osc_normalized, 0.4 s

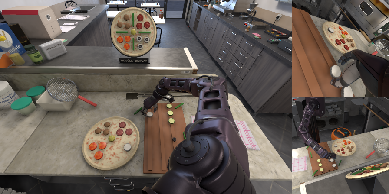R 397 -428 41, 0 0 -100, 40 91 0, 50, tips 12 8 105, 20 70 106, 6 71 105, -8 34 56, -18 33 50. Base. Head -48 44. Camera 105 -65 630, 47 -53 -70, -75 -67 0

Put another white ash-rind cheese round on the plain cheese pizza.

[-0.001, -0.004, -0.050, 0.000, 0.000, 0.000, -0.25, 0.000, 0.000, 0.000, 0.000, 0.000, 0.000, 0.000, 0.000, 0.000, 0.000, 0.000, 0.000, 0.000, 0.000, 0.000, 0.000, 0.000, 0.000, 0.000, 0.000]
